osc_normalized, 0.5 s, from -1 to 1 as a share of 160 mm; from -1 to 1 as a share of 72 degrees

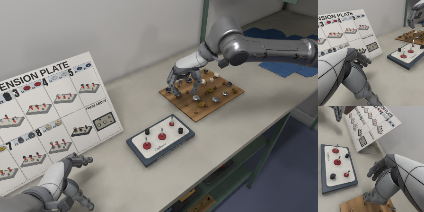R 573 -283 129, 0 0 -100, 78 63 0, 41, tips 14 22 134, 26 79 135, 6 79 136, -11 43 71. L 532 127 78, -6 -46 -89, -91 40 -15, 104, tips 9 10 133, 25 -112 135, 6 -113 135, -11 -113 131. Base. Camera 189 160 601, 56 -47 -68, -67 -74 -4

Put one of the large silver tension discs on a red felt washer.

[0.116, -0.474, -0.026, 0.004, 0.000, 0.068, 0.20, 0.000, 0.000, 0.000, 0.000, 0.000, 0.000, 0.000, 0.000, 0.000, 0.000, 0.000, 0.000, 0.000, 0.000, 0.000, 0.000, 0.000, 0.000, -1.00, 0.000, 0.000, 0.000, 0.000, 0.000, 0.000, 0.000, 0.000, 0.000, 0.000, 0.000, 0.000, 0.000, 0.000, 0.000]
